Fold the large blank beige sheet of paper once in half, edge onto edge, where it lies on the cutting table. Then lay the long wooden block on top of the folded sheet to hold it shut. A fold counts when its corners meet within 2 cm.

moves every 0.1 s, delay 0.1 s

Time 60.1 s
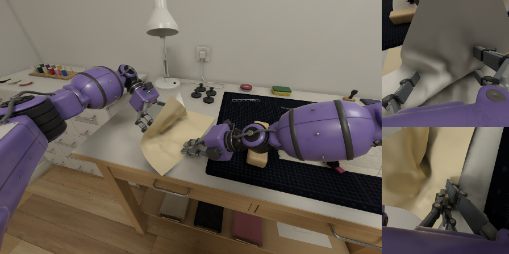C538 R498608351426553541546585475002e602531285 L474597372566560454451488414127e409555319

L480480506500494490500
L476483507500493490500
L472487508500493489500
L470491509501493490500
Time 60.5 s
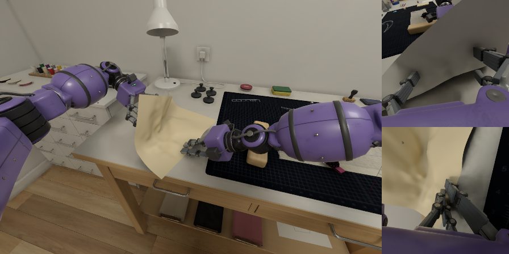C538 R498608351426553541546585475002e602531285 L464588375578550462458495409127e402555315

L470496509502493491500
L469500510504493491500
L471504509505493492500
L482503506
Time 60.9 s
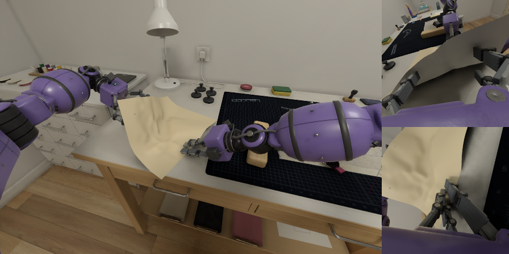C538 R498608351426553541546585475002e602531285 L451587379588540473468505405127e398557312

L494501502501498499500
hold
hold
hold
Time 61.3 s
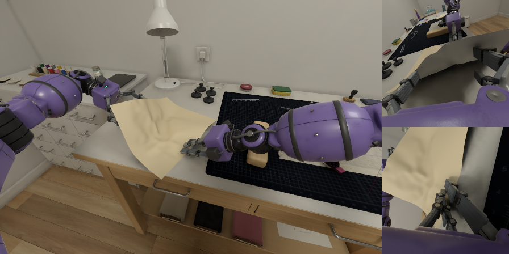C538 R497608351426553541546585475002e602531285 L448587380589538476471507404127e397557311

L500501500
L497506501499498500500
L494511502498496500500
R498501504500498500500 L493509502498495500500
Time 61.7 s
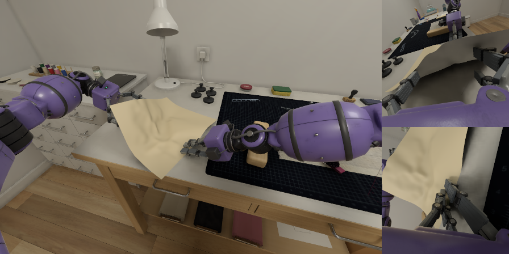C538 R498608351426553541546585474002e602531285 L447590381590538478474506404127e396558310

R498501509500495500500 L493503502499495500500
R498501513500493500500 L492500501500493500500
R498501516500492500500 L491499501500492500500
R497501518500491500500 L488500501500491500500
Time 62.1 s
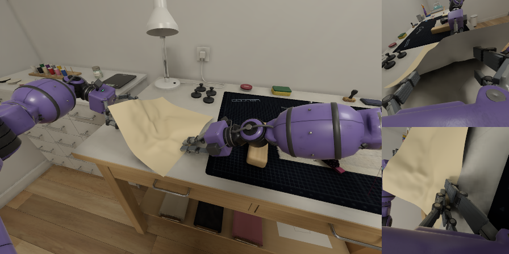C538 R497608356422553534549585479002e602540285 L443590381592538487484505401127e390558306

R496501519500491500500 L489500501500491500500e481489482
R497501520500491500500 L490500501500490500500e481490483
R497501519500491500500 L491500501500491500500e484492483
R497502517500492500500 L492501500500492500500
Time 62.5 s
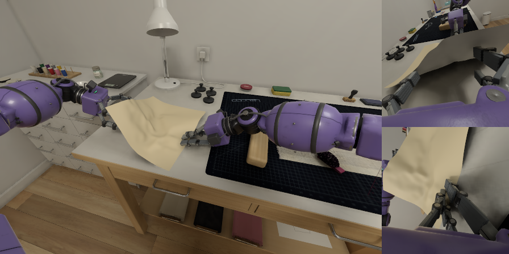C538 R495608365418553523551585486002e597549289 L439591382592538500498505400127e382554298

R497501515500493500500 L494500500500493500500
R498501511500495500500 L495500500500495500500
R498501507500497500500 L497500501500497500500
R499501504
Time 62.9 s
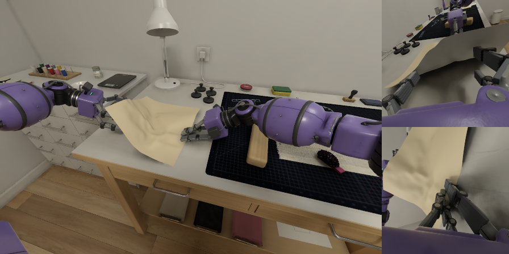C538 R495608369416553516552585490002e591553292 L437590382592538508506505400127e379551294

L500500500500499500500
hold
hold
hold
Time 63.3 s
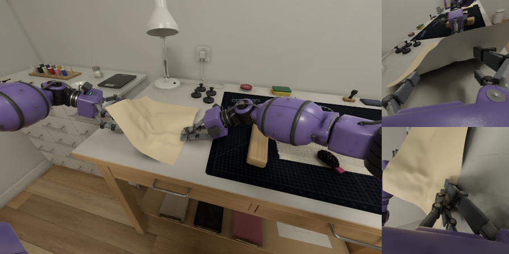C538 R494608370416553516552585490002e591553292 L437590382592538509507505400127e378551293

hold
L497507503504507500500
L495513505508514500500
R500501501500499500500 L498516506508514500500
R500500500 L501513504507511500500
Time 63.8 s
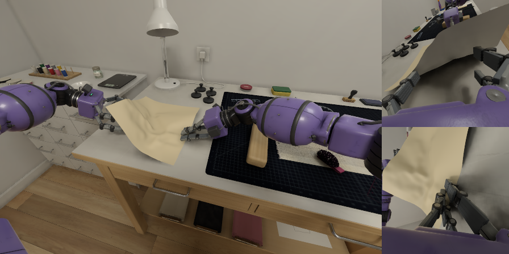C538 R495608370416553516552585490002e591553292 L435594383593538500495513401127e386558301

R500492500 L501508501504506500500
R498483500500501499500
R489478500500504499500
R480479500500507500500
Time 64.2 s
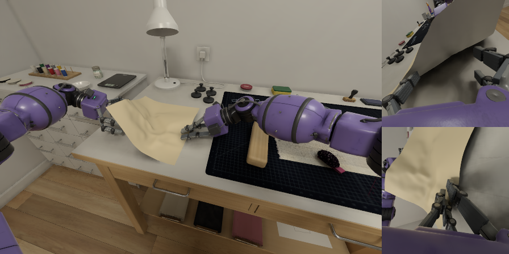C538 R494604370417553517552585490003e591549292 L436597383593538494487517402127e390560304

R474484501500507500500 L500500500
R472489502500505500500
R473498503
R477506503
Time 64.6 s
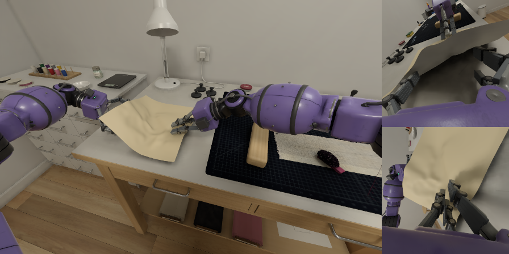C538 R482598370419553524551585485003e586543296 L436597383592538495487517402127e389560304

R486513502
R493516501
R498516500
R499514500
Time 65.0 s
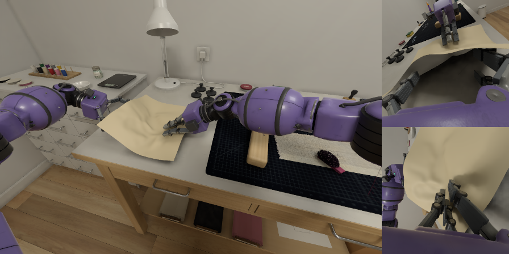C538 R477603371419553524551585485003e582547297 L436597383592538495487517402127e389560304

R500513500
R500511500
R500508500
R500506500
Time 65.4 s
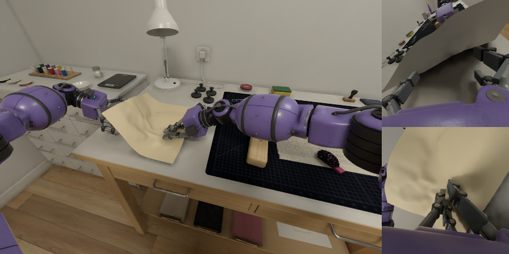C538 R477608371418553524551585485002e582550297 L436596384592538495487517402127e389560304

hold
hold
hold
hold
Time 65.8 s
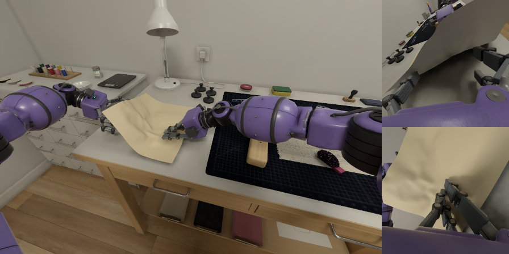C538 R477608371418553524551585485002e582551297 L436597383592538495487517402127e389560304

hold
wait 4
L502491499495505502500
L505481498490510504500
L510476498489510504500
